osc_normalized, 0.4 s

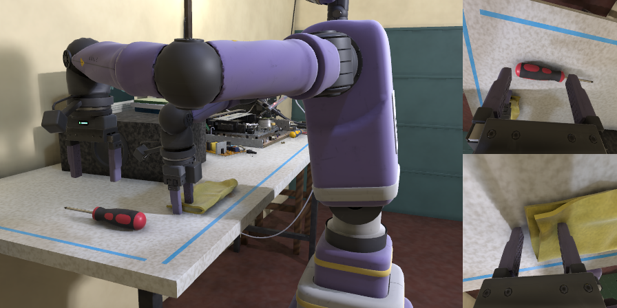R 334 124 16, 0 -12 -99, 2 -99 12, 40. L 388 311 123, 0 0 -100, 100 8 0, 64. Camera -61 814 298, 38 -90 -22, -92 -39 0

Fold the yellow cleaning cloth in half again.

[-0.003, -0.008, -0.012, 0.000, 0.000, 0.000, -0.09, 0.000, 0.000, 0.000, 0.000, 0.000, 0.000, -0.89]
